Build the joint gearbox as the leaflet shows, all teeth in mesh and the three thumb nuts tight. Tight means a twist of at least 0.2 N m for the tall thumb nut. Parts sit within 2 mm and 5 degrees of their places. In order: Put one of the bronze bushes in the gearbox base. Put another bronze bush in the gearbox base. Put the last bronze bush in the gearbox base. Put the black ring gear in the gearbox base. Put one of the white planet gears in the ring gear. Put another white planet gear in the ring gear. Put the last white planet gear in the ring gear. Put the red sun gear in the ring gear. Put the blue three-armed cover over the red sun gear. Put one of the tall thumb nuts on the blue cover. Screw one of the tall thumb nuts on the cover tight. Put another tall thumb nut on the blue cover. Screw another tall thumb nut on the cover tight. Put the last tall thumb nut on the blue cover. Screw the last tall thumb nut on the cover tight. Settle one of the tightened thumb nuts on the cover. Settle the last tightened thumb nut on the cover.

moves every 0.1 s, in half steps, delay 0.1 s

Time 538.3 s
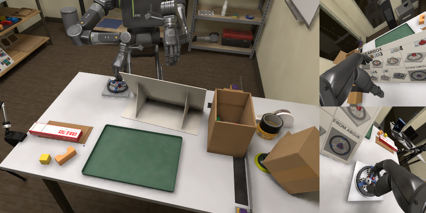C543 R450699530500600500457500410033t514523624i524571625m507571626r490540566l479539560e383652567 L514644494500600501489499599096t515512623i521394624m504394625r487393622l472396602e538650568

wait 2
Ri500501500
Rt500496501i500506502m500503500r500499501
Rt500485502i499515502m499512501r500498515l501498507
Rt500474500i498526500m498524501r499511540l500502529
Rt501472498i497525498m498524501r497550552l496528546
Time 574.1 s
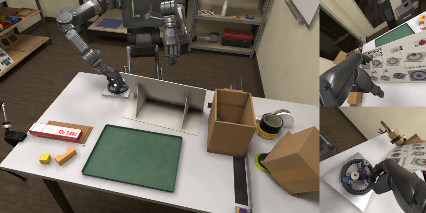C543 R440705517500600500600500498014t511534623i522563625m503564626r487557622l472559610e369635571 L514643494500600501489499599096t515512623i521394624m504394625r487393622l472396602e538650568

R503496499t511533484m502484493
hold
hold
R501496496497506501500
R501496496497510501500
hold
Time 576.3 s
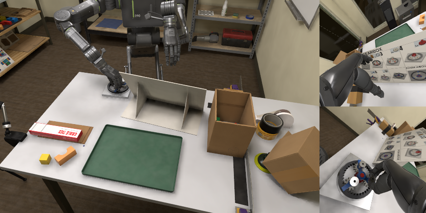C543 R441705517500600500597500478015t514534624i522562625m505564626r487557622l472559610e366633573 L514644494500600501489499599096t515512623i521394624m504394625r487393622l472396602e538650568

hold
R501496498499506502500
R501496498499510502500t510533484m500483492
hold
hold
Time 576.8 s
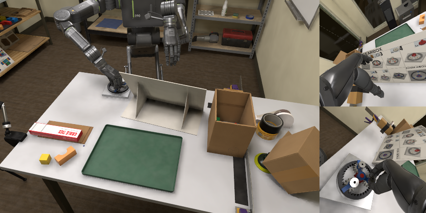C543 R441705517500600500597500474015t514533624i522562625m505564626r487557622l472559610e366633574 L514644494500600501489499599096t515512623i521394624m504394625r487393622l472396602e538650568

hold
R499496497498506499500
R499496497498508499500
R499496497500508500500
hold
hold
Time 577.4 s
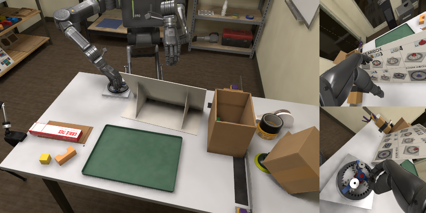C543 R441705517500600500596500471015t514534624i522563625m505564626r487557622l472559610e365632574 L514644494500600501489499599096t515512623i521394624m504394625r487393622l472396602e538650568

Rt511534484
R501496498497502501500
hold
hold
hold
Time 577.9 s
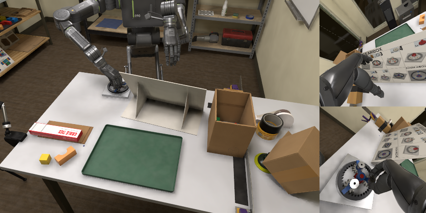C543 R441705517500600500595500470014t517534624i522562625m505564626r487557622l472559610e365632574 L514644494500600501489499599096t515512623i521394624m504394625r487393622l472396602e538650568

Rt498515494i499491497m500491496
Rt491480507i501506502m500506502
Rt490479507i501508502r500501500l500501500
Rt490479507i501508502m500507502r500502500l500502500
R488502497t490482505i501505501m500505501r500503500l500503500
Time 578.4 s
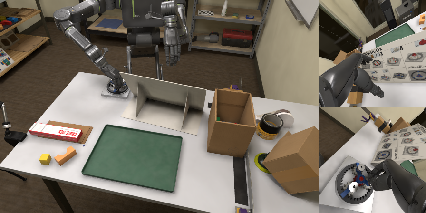C543 R442704517501600500595499470001t526547619i522562625m505563626r487557622l472559610e366632574 L514643494500600501489499599096t515512623i521394624m504394625r487393622l472396602e538650568

Rt490482504i501504500m500504500r500504500l500504500
Rt488473505i500507500m500506500r500511500l500511500
Rt486472504i499505500m500504499l500511500
Rt484470503i499502500r500508500
Rt486479500r500503500
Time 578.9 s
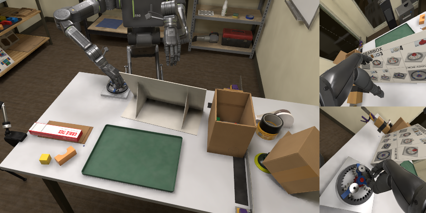C543 R441705516500600499595500469033t516522624i522570625m505570625r487568622l472571610e365632574 L514644494500600501489499599096t515512623i521394624m504394625r487393622l472396602e538650568

Rt500501500m499499500l501500500
Rt505510501
Rt506511501
R503496503
R502494501t501503500
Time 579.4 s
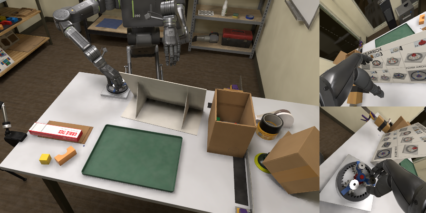C543 R440705516500600499595500469033t514522625i521570625m504570625r487570622l473572610e365632574 L514644494500600501489499599096t515512623i521394624m504394625r487393622l472396602e538650568

R502490501
R502484501e501488496
R501476503
R503470503
R505470509
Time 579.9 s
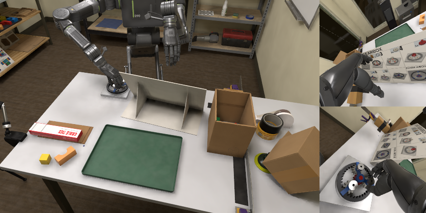C543 R440702516500600499595500470031t515524625i521570625m504570625r487570622l473572610e365630574 L514644494500600501489499599096t515512623i521394624m504394625r487393622l472396602e538650568

R518474520500498500500
R532484539500494500500
R543494554500492500500
R544498557500492500500
R536500545500494500500
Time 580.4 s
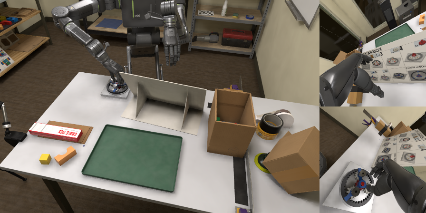C543 R446699523500600499596500473031t515524625i521570625m504570625r487570622l473572610e364628574 L514644494500600501489499599096t515512623i521394624m504394625r487393622l472396602e538650568

R523502529
R511504515500498500500
hold
hold
hold
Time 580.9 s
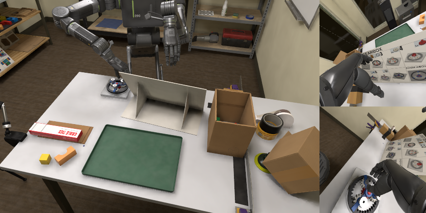C543 R450699528500600499597500475031t515524625i521570625m504570625r487570622l473572610e365629574 L514644494500600501489499599096t515512623i521394624m504394625r487393622l472396602e538650568

R502504501
R503514499
R501522498
R500524500500498500500e506506496
R499520502
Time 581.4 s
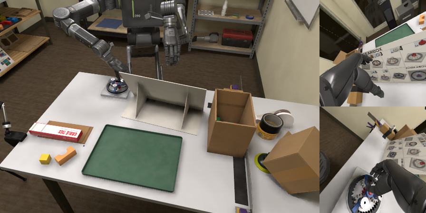C543 R450703528500600500597500476031t515524625i521570625m504570625r487570622l473572610e366630574 L514644494500600501489499599096t515512623i521394624m504394625r487393622l472396602e538650568

R501512503
R501506503
hold
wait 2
Rt500506500i500496500m500495500r500495500l500496500
R500498500
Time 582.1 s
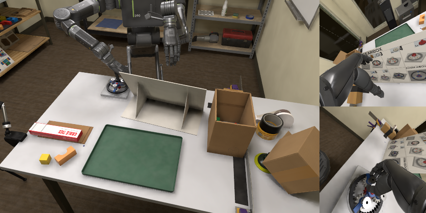C543 R450705528500600500597500476030t515524625i521570625m504569625r487570622l473572610e366630573 L514644494500600501489499599096t515512623i521394624m504394625r487393622l472396602e538650568

Rt500506500i500496500m500495500r500494500l500496500
R499498502t500505500i500496500m500495500r500494500l500494500
Rt500500499i500496500m500495500r500494500
Ri500495500m501500500r500494500l500494499
Rt501509498i499497499m501498499r500497500
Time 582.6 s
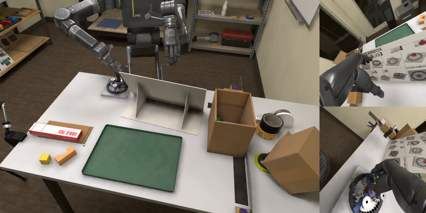C543 R450705528500600500597500476019t515529625i521564626m503563626r487560622l473564610e366631573 L514644494500600501489499599096t515512623i521394624m504394625r487393622l472396602e538650568

Rt502524492i499491496m501494497
Rt504534486i499485494m500490496
Rt503527490i499487496m500491497
Rt503525491i499487496
Rt503526489i499485495m501490496
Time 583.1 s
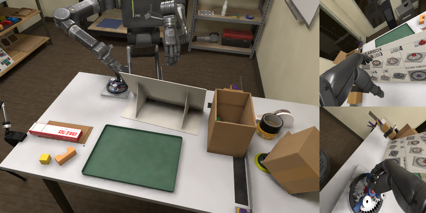C543 R449705528500600500597500476015t515533624i521564625m504563626r487558622l473561609e366631574 L514644494500600501489499599096t515512623i521394624m504394625r487393622l472396602e538650568

Rt503530487i499483494m501489495
R504498501500508500500t504535483i499481492m501487494
R502498501500522500500
R502498501500534500500i499481493m501488495
R502498501500538500500
R502498501498540499500
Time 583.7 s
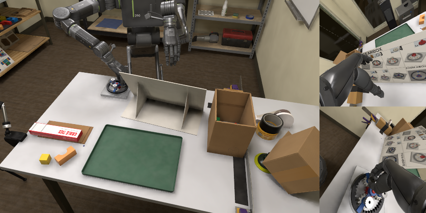C543 R449705528500600500591500460015t512533624i521563625m504564626r487558622l473561609e365629574 L514644494500600501489499599096t515512623i521394624m504394625r487393622l472396602e538650568

R503498499497540501500
R501498498499532502500t510534483i499483493m500485493
R501496496500520500500
R500496496
Rt514535484m501485494
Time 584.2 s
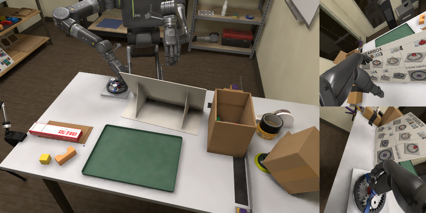C543 R450705528500600500581500442014t509533623i522561625m503564625r487558622l473561609e364630575 L514644494500600501489499599096t515512623i521394624m504394625r487393622l472396602e538650568

hold
hold
R501496498499506502500
R500496496497510501500
R500496496
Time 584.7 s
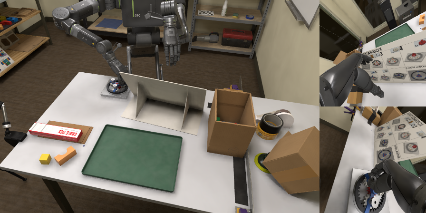C543 R450705529500600500580500440008t523539623i522560624m503564626r487558622l473561609e364631575 L514644494500600501489499599096t515512623i521394624m504394625r487393622l472396602e538650568

Rt498527486m502484492
Rt495515491i499487495m501489495r500498500l500497500
Rm501490496
hold
R499498502500500500500t495515491i500486495m501489496r500498500l500499500
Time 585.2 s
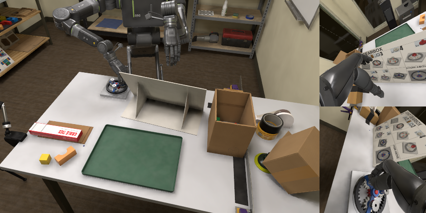C543 R451705528500600499579499438000t525553617i519556623m504560625r487556622l472558609e364631575 L514644494500600501489499599096t515512623i521394624m504394625r487393622l472396602e538650568

Rt495516491l500499500
Ri501486495
Rt496517490i501485494m500489495r500499500l500498500
R501498503500500500500r500498500
Rt496517489
Rt496518489i498484493m501489495l500499500
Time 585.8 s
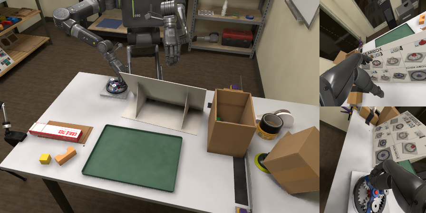C543 R451705527501600499579498439000t524553618i522556624m503557625r487553622l472556609e364631575 L514644494500600501489499599096t515512623i521394624m504394625r487393622l472396602e538650568

hold
hold
Rt496513492i500486494m501492496r500501500l500501501
Rt494497501i501497499m500501499r500508500l499508501
Rt492477505i501510501m500509500r500510500l500512501
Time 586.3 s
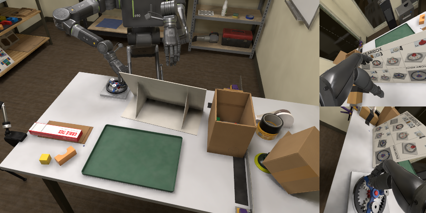C543 R451705527501600499579498439000t524553618i520556624m504557625r487555622l472558610e364631575 L514644494500600501489499599096t515512623i521394624m504394625r487393622l472396602e538650568

Rt491470506i501514501m500512500r500513500l500514500
Rt492470506i501512501m500511501r500511500l501510499
Rt491472505
Rt491478502
Rt497494500l500501500
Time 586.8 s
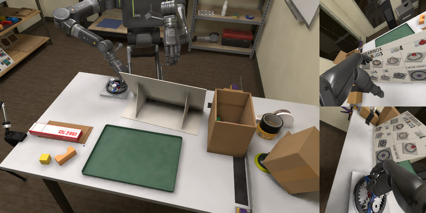C543 R451705528501600499579499438037t514518625i521570625m504570625r487570622l473572609e364631575 L514644494500600501489499599096t515512623i521394624m504394625r487393622l472396602e538650568

R499498502t501504500
R495498502501502503500t502507500
R492498503
hold
hold
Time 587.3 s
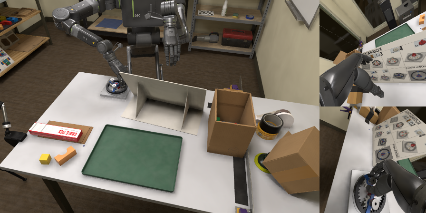C543 R449705528500600500578500438033t514522625i521570625m504570625r487570622l472573609e364631576 L514644494500600501489499599096t515512623i521394624m504394625r487393622l472396602e538650568

hold
Rt501501500i500501500
Ri500499500m500499500
R501498503499498502500
R497498501499484502500
R496498500500470500500
R494498498500462500500
R494498500500462500500
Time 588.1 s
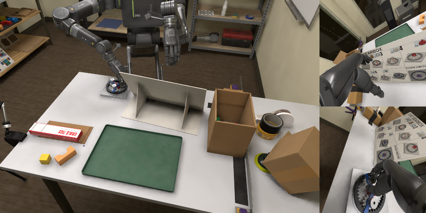C543 R449705528500600500585500448031t515523625i521570625m504570625r487570622l472573609e364629575 L514644494500600501489499599096t515512623i521394624m504394625r487393622l472396602e538650568

R496498499500460500500
R500498500500462500500
R502496501500474500500
hold
hold
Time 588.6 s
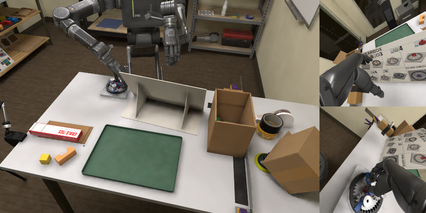C543 R448705527500600500596500473031t515523625i521570625m504570625r487570622l472573609e365630574 L514644494500600501489499599096t515512623i521394624m504394625r487393622l472396602e538650568

R501498503
hold
Rt500506500i500496500m500495500r500494500l500495500
R503498503
Rt500505500i500496500m500495500r500494500l500495500
Rt500505500i500501500m500495500r500494500l500495500
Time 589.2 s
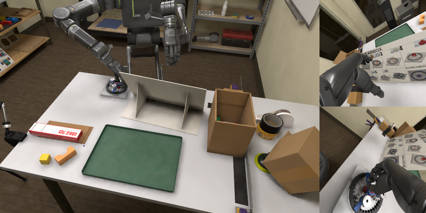C543 R448705527500600500596500473022t515529625i521567625m504565625r487564622l472568609e365630574 L514644494500600501489499599096t515512623i521394624m504394625r487393622l472396602e538650568

Rt500505500m500500499r500494500l500495500
Rt500505500m500501500r500494500l500495500
Rt500506498i500496499m500497499r500499500
Rt501518493i499489497m500491498l500499500
Rt502520492i499488497m501490497
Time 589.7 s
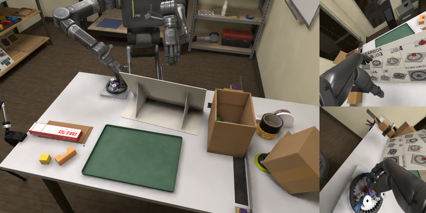C543 R448705527500600500596500473016t515534624i521566625m503564626r487559622l472561609e365630574 L514644494500600501489499599096t515512623i521394624m504394625r487393622l472396602e538650568

Rt502522491i499488497
Rt502523490i499488496m501490496
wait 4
R504496501
hold
hold
R504496501498512499500t503527489i500486496m501489496e501488498
R504496501498522499500t504530486i500484495m501488495
R504494501500530500500t504533484i499483495
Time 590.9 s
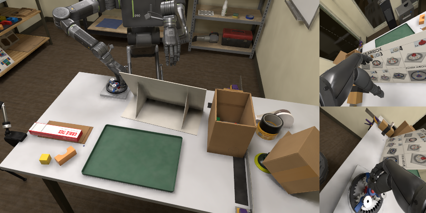C543 R448705527500600499594500467015t515534624i522564625m504564625r487559622l472562609e365628574 L514643494500600501489499599096t515512623i521394624m504394625r487393622l472396602e538650568

R504496501500530500500m500487495
R503496499500522500500t506533484
hold
hold
R503496499
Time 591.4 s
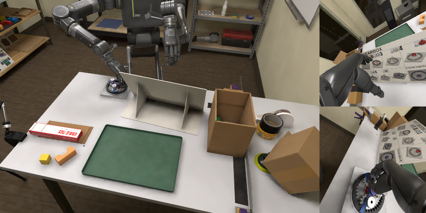C543 R448705528500600500589500454015t512534624i522564625m503564626r487559622l472562609e364628575 L514644494500600501489499599096t515512623i521394624m504394625r487393622l472396602e538650568

Rt509534484i498484494
hold
R503496499499506502500
R501496498499514502500
R501496498500518500500
hold
Rt511534483
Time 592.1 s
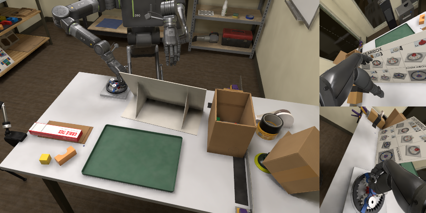C543 R448705528500600500585500448015t512534624i522564625m503564626r487559622l472562609e364628575 L514644494500600501489499599096t515512623i521394624m504394625r487393622l472396602e538650568

hold
hold
R501496498497508501500
R501496498497512501500
hold
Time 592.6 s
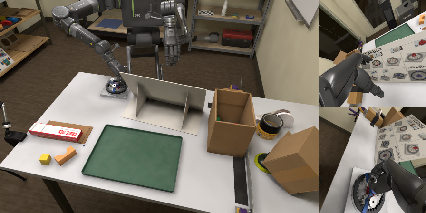C543 R448705528500600499583500445015t512534623i522564625m503564626r487559622l472562609e364628575 L514644494500600501489499599096t515512623i521394624m504394625r487393622l472396602e538650568

R501496498500506500500
Rt513534483m502487494
hold
hold
Rt506518494i499491497m500494498
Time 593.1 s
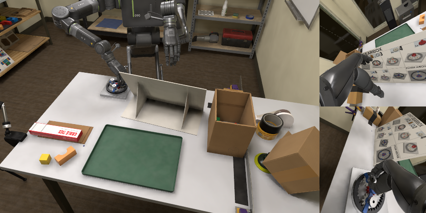C543 R448705527500600499582500443015t514534624i521565625m504562625r487559622l472562609e364629575 L514644494500600501489499599096t515512623i521394624m504394625r487393622l472396602e538650568

Rt498500500i501499500m499501501
Rt498499500i501500500m499502501r500501500l500501500
Rt499499500i500501500m500503500r500502500l500502500
Rt500499500i500502500m500503500r500503500l500503500
Rt500499500i500502500m500503500r500504500l500503500
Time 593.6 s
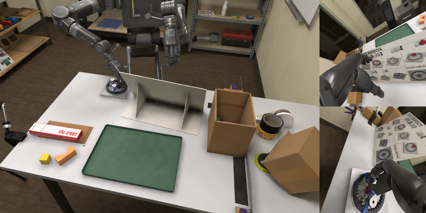C543 R448705527500600499582500443021t512531624i522567625m503566626r487561622l472564609e364629575 L514644494500600501489499599096t515512623i521394624m504394625r487393622l472396602e538650568

Rt502490500i500508500m500507500r500510500l500510500
Rt503487500i499509500m500508500r500510500l500511500
Rt502491500i499506500r500509500l500509500
Rt501497500i499500500
hold
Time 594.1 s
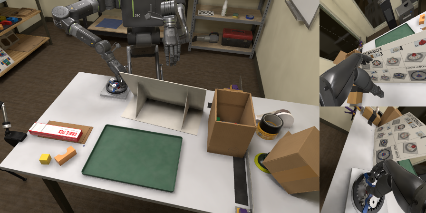C543 R448705527500600499582500442040t514519624i521575625m503574626r487574622l472576609e364629575 L514644494500600501489499599096t515512623i521394624m504394625r487393622l472396602e538650568

Ri500499500m501500499
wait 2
R502496501
hold
R502492501
R501490503
R501482503
R501472503
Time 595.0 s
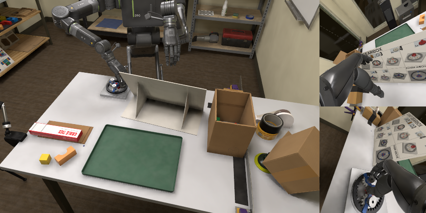C543 R448704527500600499582500442040t514519624i521574625m504574625r487575622l472576609e363628575 L514644494500600501489499599096t515512623i521394624m504394625r487393622l472396602e538650568

R501452507
R500432515e487468512
R499416523e483460517
R496410526
R494410536
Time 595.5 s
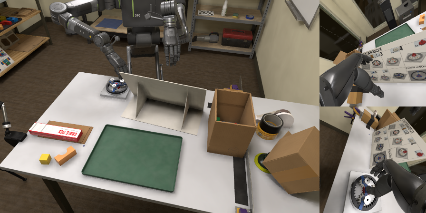C543 R448690530500600499582499442040t514519624i521574625m504574625r487575622l472576609e360621579 L514644494500600501489499599096t515512623i521394624m504394625r487393622l472396602e538650568

R492408551
R491408565
R489408569
R491424559
R498452538
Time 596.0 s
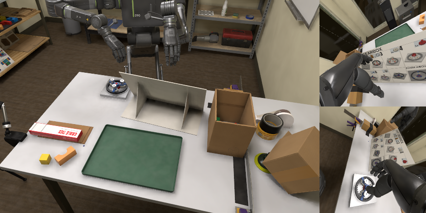C543 R445669543500600499582499442040t514519624i521574625m504574625r487575622l472576609e353615588 L514644494500600501489499599096t515512623i521394624m504394625r487393622l472396602e538650568

R501480518
hold
hold
hold
hold
